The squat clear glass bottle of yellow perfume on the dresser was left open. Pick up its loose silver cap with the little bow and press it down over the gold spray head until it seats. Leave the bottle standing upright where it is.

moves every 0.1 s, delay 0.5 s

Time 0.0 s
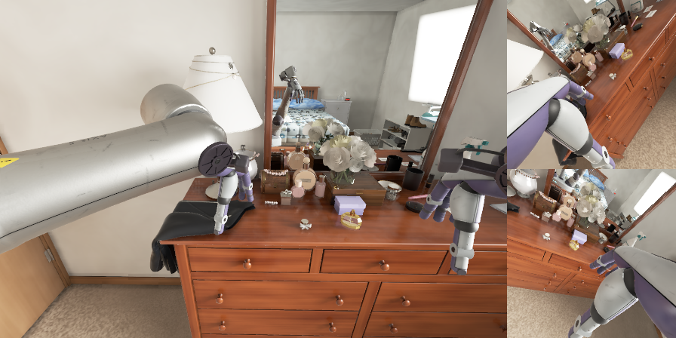C525 R579565320500600499538501592106t516488636i528615637m505616638r482616634 L490571349501600500462501408106t517512636i528385637m505384638r482384634

hold
Rm500498500
Rm500480500r501490502
Rm500458495r504459498
Rm500437476r506432479
Rm500443461r505433459
Rm500466468r503461465
Rr501484475
Rm500497495r500495488
Ri500499500
R499502504500500501500t500506501i499494501r500499497
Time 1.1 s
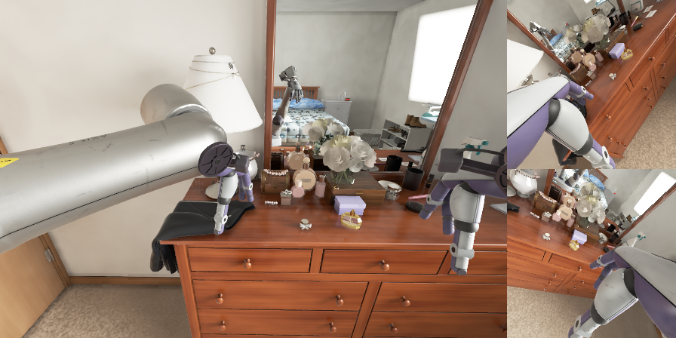C525 R579565320500600499538501592078t516488636i528615637m505549616r488547615 L490571349501600500462501408106t517512636i528385637m506384638r482384634

R498505511501500502500t500511501i499489501
R496510523502500504500t500513501i499487501
R494517536502499506500t500512500i499489500
R493521545503499508500t500511500i499490500
R493522546504499508500t500511500i499490500
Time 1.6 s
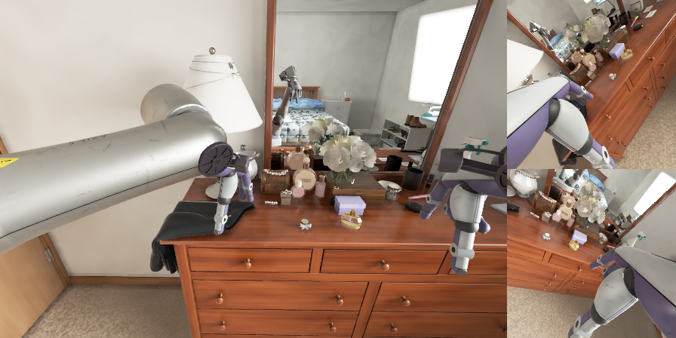C525 R578565320500600499538501592071t517488636i528614638m505536599r489531589 L490571349501600500462501408106t517512636i528385637m505384638r482384634

R493522547504499508500t500505500i499492500
R492523546504499508500t500504500i500497500
R492524546504500508500t500503500i500497500m500500499r500500499
R492524546504500508500t501516499i499484498m500498496r500499496
R492524546504499508500t500501500i500498500m500500499r500500499
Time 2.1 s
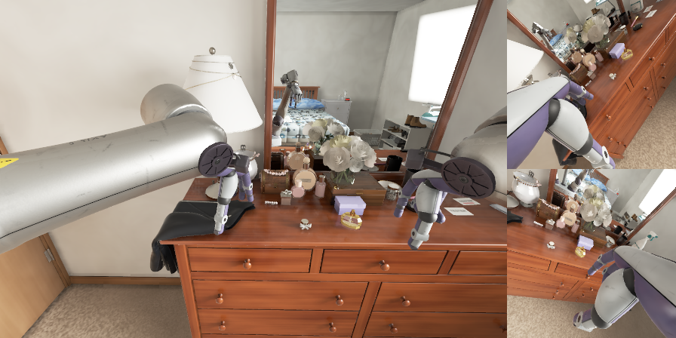C525 R575574340488599503537502593040t517509637i526594639m506536599r489531589 L490571349501600500462501408106t517512636i528385637m505384638r482384634

R492524545504499508500i500504500m500500501r500500501
R491525544504500508500m500501502
R491527544504500509500
R491527544504499509500
R492528544504499508500
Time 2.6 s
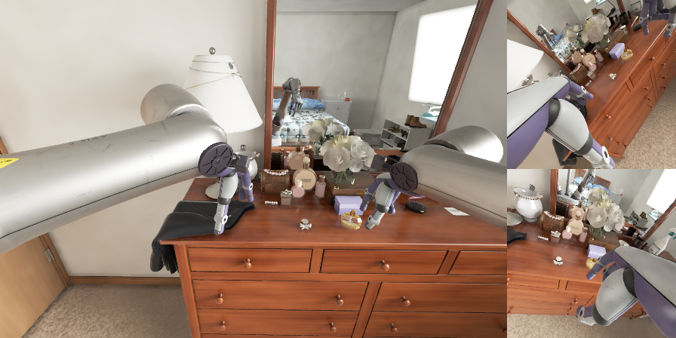C525 R570585362474596508536502593022t517520637i525581638m505535597r489530586 L490571349501600500462501408106t517512636i528385637m505384638r482384634

R491530543504500508500
R491531541504500508500
R491533540504499508500
R491535538504499508500
R491534532503500506500
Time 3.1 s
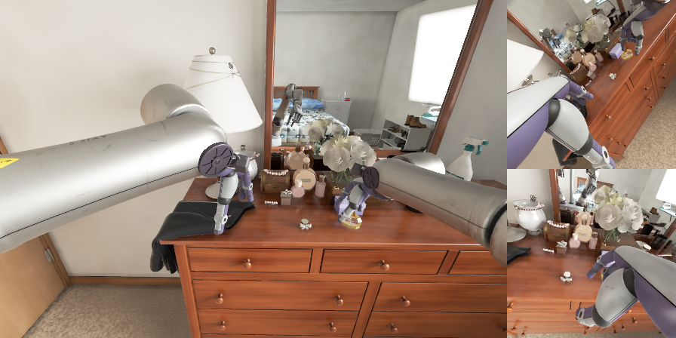C525 R565599386459590513534502594033t517513637i526589638m506536598r489530588 L490571349501600500462501408106t517512636i528385637m506384638r482384634

R492529524502500503500
R494521516
R496514509
R498507504
R499503501
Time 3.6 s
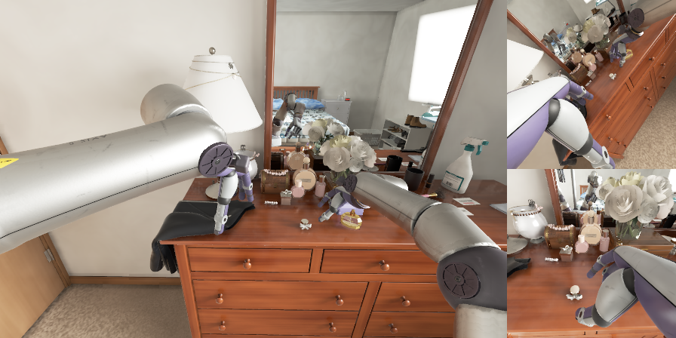C525 R560617408447583517532501595033t517513637i526589638m505536598r489530588 L490571349501600500462501408106t517512636i528385637m505384638r482384634

hold
hold
R500500500t500503500i500499500
R499503502t500506500i500495500
R497507503
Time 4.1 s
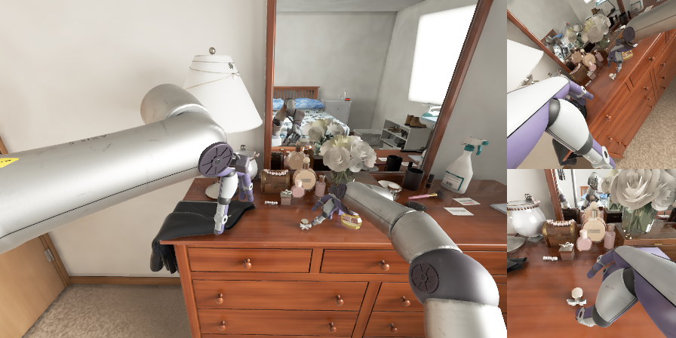C525 R557625414445582518532500595033t517513637i526589638m506536598r489530588 L490571349501600500462501408106t517512636i528385637m506384638r482384634

R495511505t500501500i500499500
R493513506t500509499i499491499m500499498r500500498
R492515506t500501500i500498500m500500501r500500501
R491516506t500506499i499492499m500500499r500500499
R492514505t500497500i500503500m500501501r500500501
R493512504t500497500
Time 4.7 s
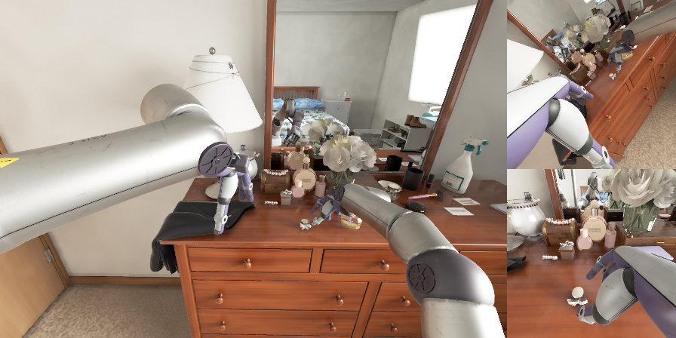C525 R556627415445582518532500595026t517518637i526585638m506536598r489530588 L490571349501600500462501408106t517512636i528385637m506384638r482384634

R495508502m500500501
R496505501
hold
hold
hold
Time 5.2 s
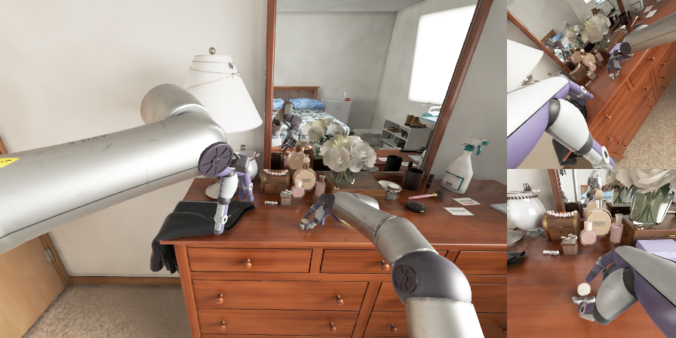C525 R552635418445582518532500595022t517521637i525581638m506537598r489530588 L490571349501600500462501408106t517512636i528385637m506384638r482384634

Rt500506500i500496500
hold
Ri500496500
Rt500504500i500496500
Rt500503500i500496500
Rt500503500i500496500
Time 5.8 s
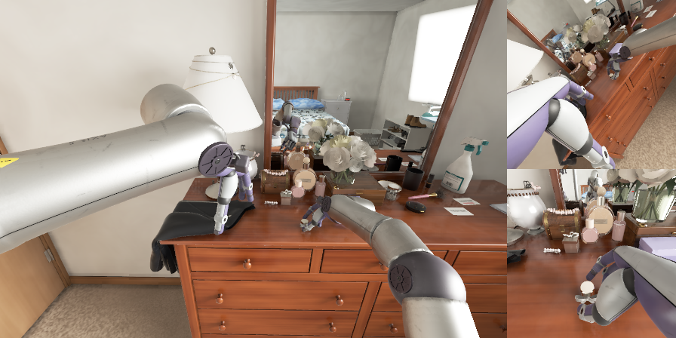C525 R551637419445582518532500595022t517521637i525582638m505536599r489530588 L490571349501600500462501408106t517512636i528385637m505384638r482384634

Rt500504500i500496500
Rt500504499i500496499
Rt501514497i499486496m500499496r500499496
Rt502523493i498477492m500498495r500498495
Rt503527491i498474490m500498495r500499495
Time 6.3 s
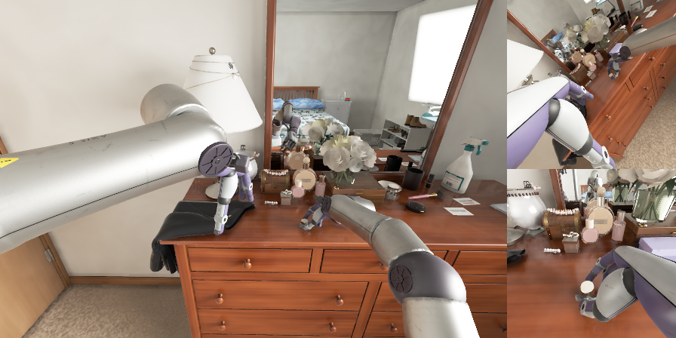C525 R551637419445582518532500595013t517527637i525576638m506536599r489530588 L490571349501600500462501408106t517512636i528385637m506384638r482384634

Rt504528491i498473490m500498495r500499495
Rt505528491i498472489m500498495r500499495
Rm500498495r500499495
Rt507529490i498471489m500499495r500499495
R501497500t507530489i498471488m500499495r500499495
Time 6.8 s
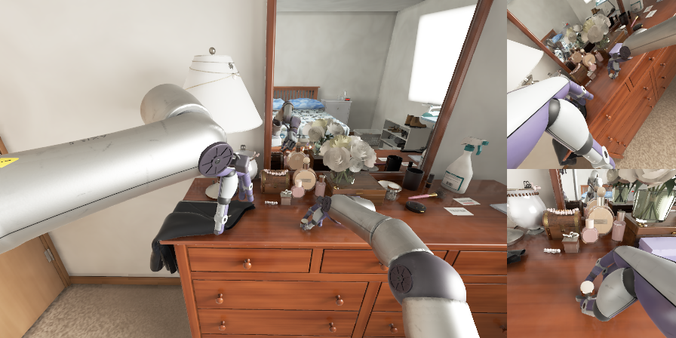C525 R551637419445582518532500595008t515530636i524573638m506535594r489529583 L490571349501600500462501408106t517512636i528385637m505384638r482384634

R501491500m500499495r500500495
R506480499500502500500m500499495r500500496
R514469497499504500500
R525464496499506501500m500500496r500500498
R532469496499507501500
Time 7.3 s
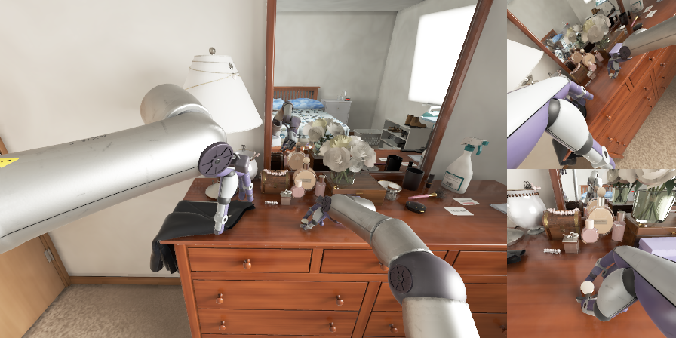C525 R551636419445582518532501595006t514530636i524573638m505532586r489527575 L490571349501600500462501408106t517512636i528385637m505384638r482384634

R538475495498508500500
R541481494498509500500
R544485493499509500500
R544490493499508500500
R544494493498508500500t509529489
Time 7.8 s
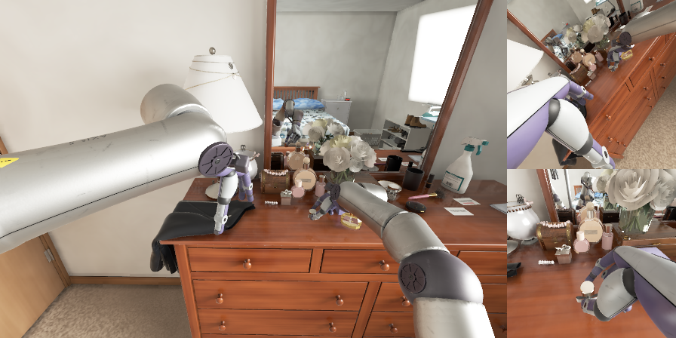C525 R559623417446581521539502592005t514530636i524573638m506531580r489528571 L490571349501600500462501408106t517512636i528385637m506384638r482384634

R545497494498508501500
R542499494498508500500
R534501495499506500500
R524501496499504500500
R516502498499503500500
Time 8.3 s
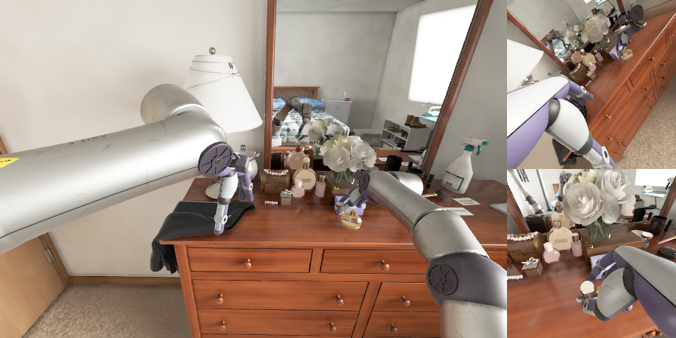C525 R584614414450582528554505584005t514530636i524573638m505531579r489528571 L490571349501600500462501408106t517512636i528385637m505384638r482384634

R508501499
R503500499500501500500
hold
hold
hold
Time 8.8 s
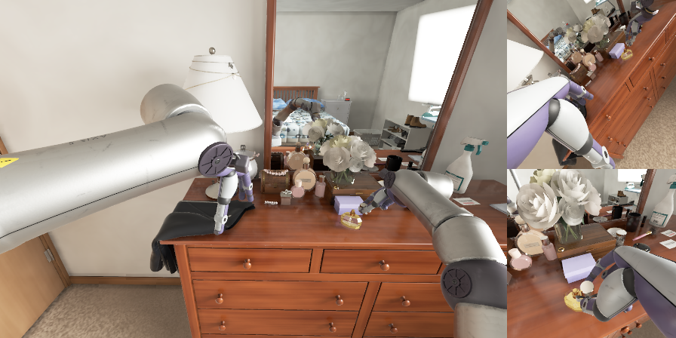C525 R600614412452582531562507578006t516530636i524573638m506531579r489528571 L490571349501600500462501408106t517512636i528385637m506384638r482384634

R496500503
R491500507500500499500
R485501511
R483500512
R486502510
R492504506
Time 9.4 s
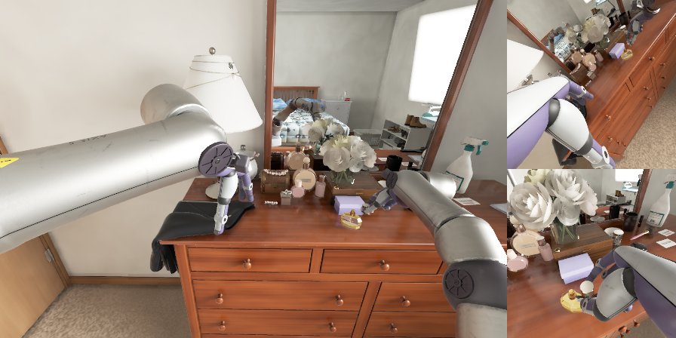C525 R601614412452582531563507577006t516530636i524573638m505531579r489528571 L490571349501600500462501408106t517512636i528385637m506384638r482384634

R496507503
R498508501
R500509500
R500508500
R500506500
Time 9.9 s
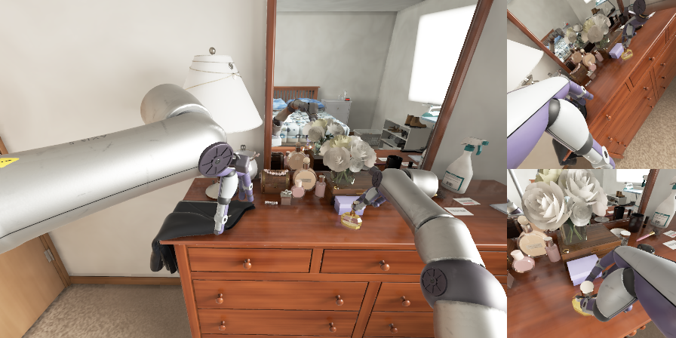C525 R594615417453583531563507577006t516530636i524573638m506531579r489528571 L490571349501600500462501408106t517512636i528385637m505384638r482384634

R500504500
R500502500
R499501500
R499501501
R501501501
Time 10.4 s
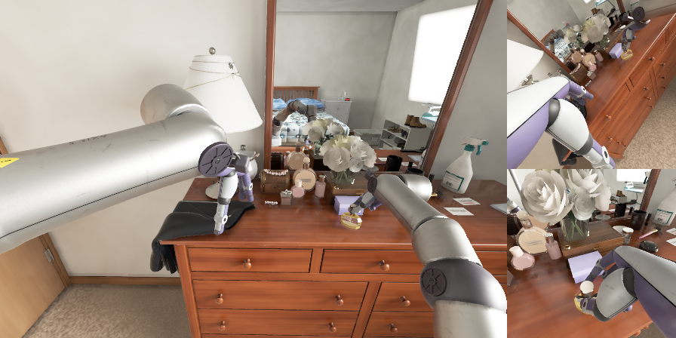C525 R593619417453583531563507577006t516530636i524573638m505531579r489528571 L490571349501600500462501408106t517512636i528385637m506384638r482384634

hold
R502501499
hold
R500501498
R498501499
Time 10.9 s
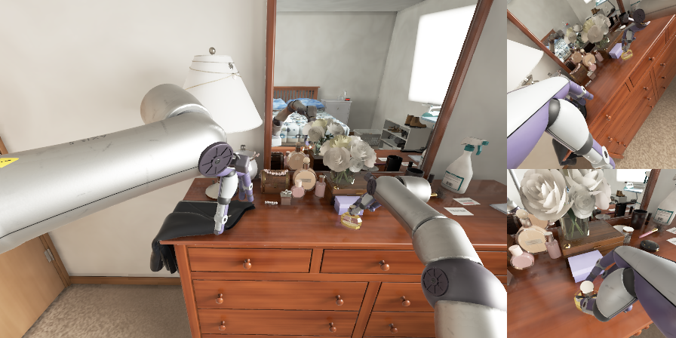C525 R593620417453583531563507577006t516530636i524573638m505531579r489528571 L490571349501600500462501408106t517512636i528385637m505384638r482384634

R497501500
R498502502
R499502503
R501502502
R502502500500500500500
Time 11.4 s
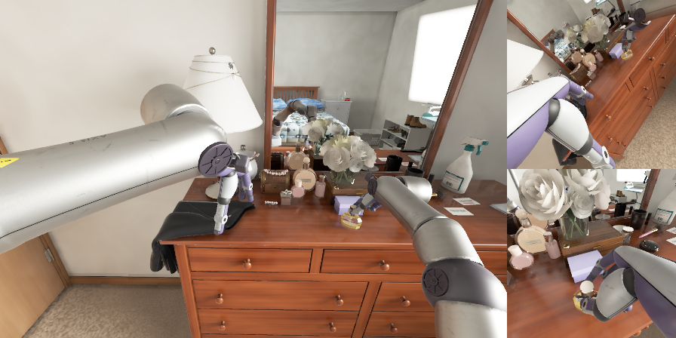C525 R594620417453583531563507577006t516530636i524573638m506531579r489528571 L490571349501600500462501408106t517512636i528385637m505384638r482384634

R503502499
R501502498
R500503499
R499504500
R499505501
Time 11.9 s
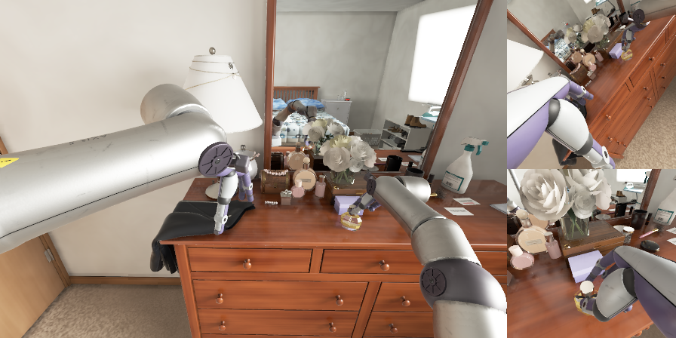C525 R593620418453583531563506577006t516530636i524573638m506531579r489528571 L490571349501600500462501408106t517512636i528385637m505384638r482384634

hold
hold
R498502500
R497500500
R498500499
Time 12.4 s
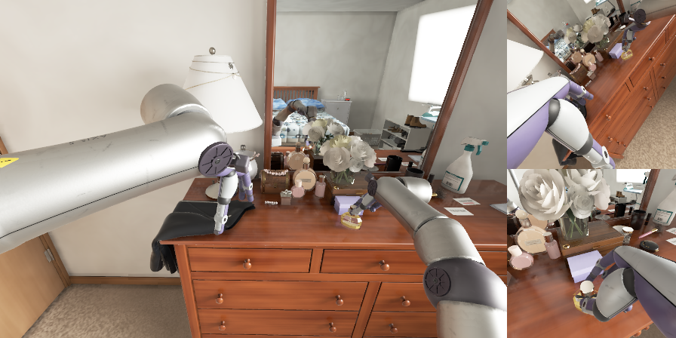C525 R594620417453582532563506577006t517530636i524573638m506531579r489528571 L490571349501600500462501408106t517512636i528385637m505384638r482384634

R500500499
R502500499
R503501500
R502501502
R500501503
R497501502
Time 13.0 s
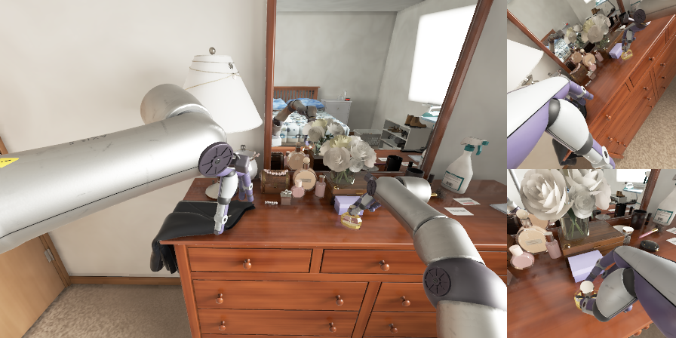C525 R593620417453583531563506577006t516530636i524573638m506531579r489528571 L490571349501600500462501408106t517512636i528385637m506384638r482384634

R496500500
R497499499t508530490i498470487
R499499497
R502500497
R504500499
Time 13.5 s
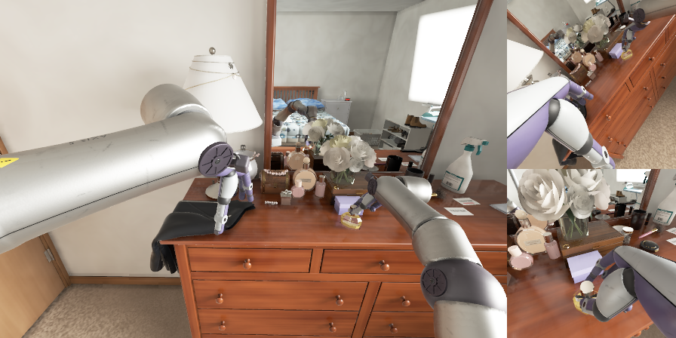C525 R594620418453583531563506577006t516530636i524573638m506531579r489528571 L490571349501600500462501408106t517512636i528385637m505384638r482384634

R504500501
R502500503
R499500503t505531489
R496500502
R496500500
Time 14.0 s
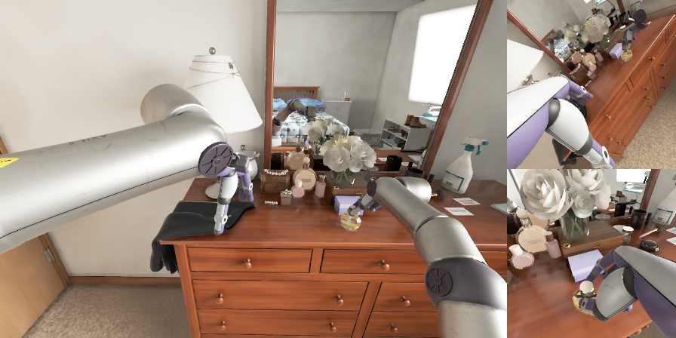C525 R593620417453583531563506577006t518529637i524573638m506531579r489528571 L490571349501600500462501408106t517512636i528385637m505384638r482384634

R496501498
R499501496
R502501497
R503503500
R501504502
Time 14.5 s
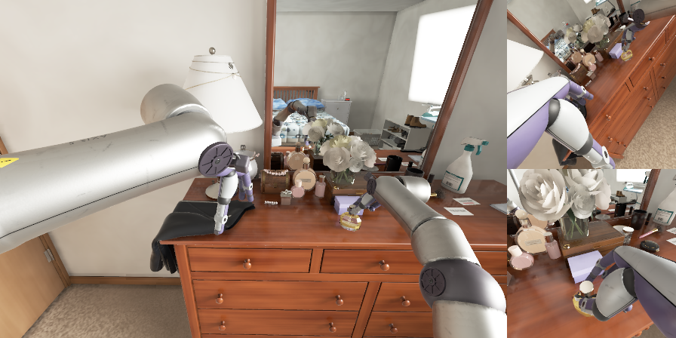C525 R593620418453583531563506577006t518529637i524572638m506531579r489528571 L490571349501600500462501408106t517512636i528385637m505384638r482384634

R500504502t504530489
hold
hold
R500501500
R500499500
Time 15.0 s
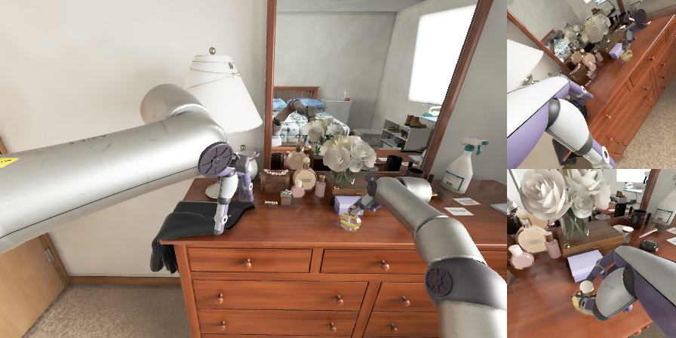C525 R593620417453582532563506577006t519529637i524573638m505531579r489528571 L490571349501600500462501408106t517512636i528385637m506384638r482384634

R499498500
hold
R499499499
hold
hold
hold
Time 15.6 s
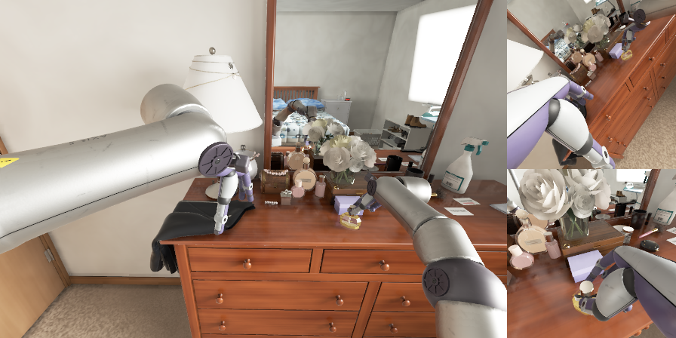C525 R593620417453583531563507577006t517529637i524572638m505531579r489528571 L490571349501600500462501408106t517512636i528385637m506384638r482384634

hold
R500501501
hold
hold
hold
hold
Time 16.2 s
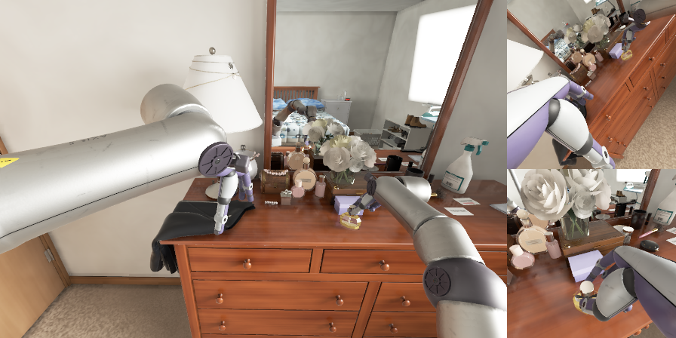C525 R593620417453583531563506577006t517530636i524572638m506531579r489528571 L490571349501600500462501408106t517512636i528385637m505384638r482384634

R501500500
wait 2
R500501499
R500502499
R499504500
hold
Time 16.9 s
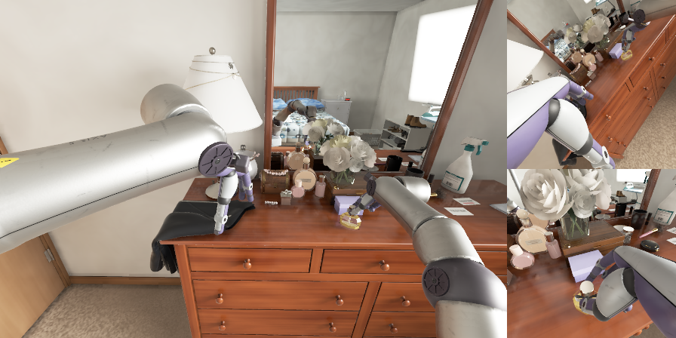C525 R593620417453583531563506577006t517530636i524572638m506531579r489528571 L490571349501600500462501408106t517512636i528385637m505384638r482384634

hold
R500502500t504530489
R500500500499500501500
R499500500499500502500
hold
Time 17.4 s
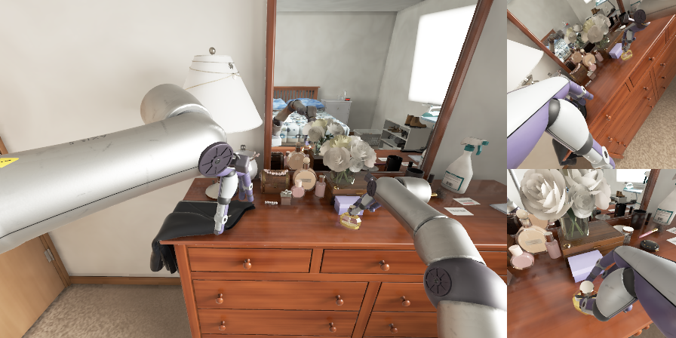C525 R593620417453582532563506577006t517530636i524573638m506531579r489528571 L490571349501600500462501408106t517512636i528385637m506384638r482384634

R499501500
hold
hold
R500501499500500499500
R499502500501500498500
R499502500501500497500
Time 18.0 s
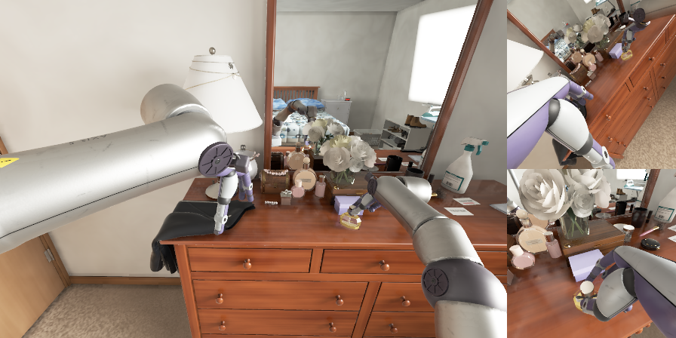C525 R593620417452582531563508577006t515530636i524572638m506531579r489528571 L490571349501600500462501408106t517512636i528385637m505384638r482384634

hold
hold
R500500500t508530489
hold
R500501500
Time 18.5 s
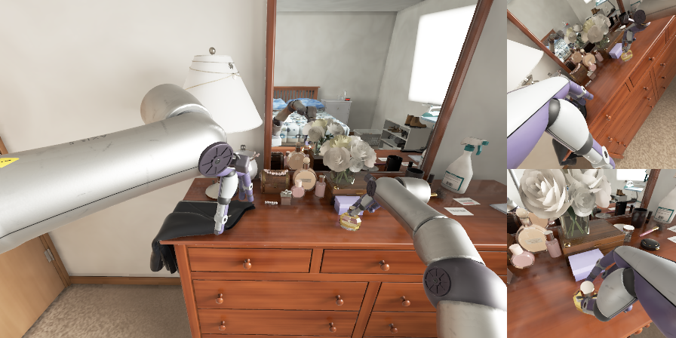C525 R593621417453583532563506577006t515530636i524572638m506531579r489528571 L490571349501600500462501408106t517512636i528385637m505384638r482384634

R500502500
R500504500
R500507500
R500510500
R500512500
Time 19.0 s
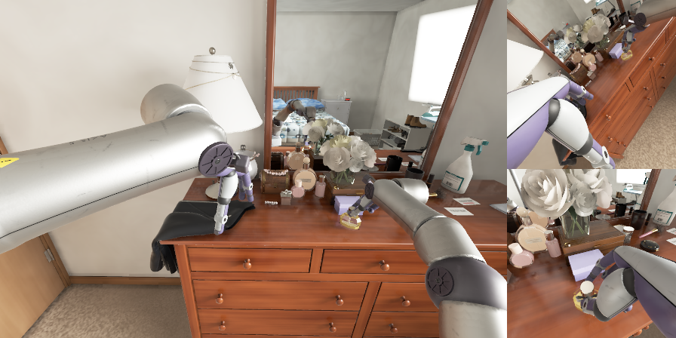C525 R593621417454583532563505577006t515530636i524573638m506531579r489528571 L490571349501600500462501408106t517512636i528385637m506384638r482384634

R500514500
R499514500
R499513500
R499508500t502530489
R499503500
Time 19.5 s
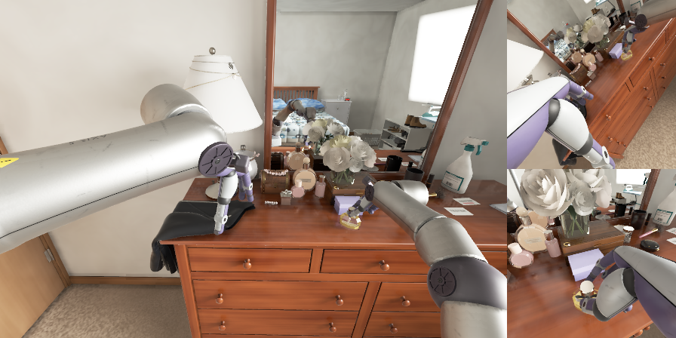C525 R593622417454583533563504577006t517530636i524572638m505531579r489528571 L490571349501600500462501408106t517512636i528385637m505384638r482384634

R499500501
R499498500
R500498500
R501498500t507530490i498471488
hold
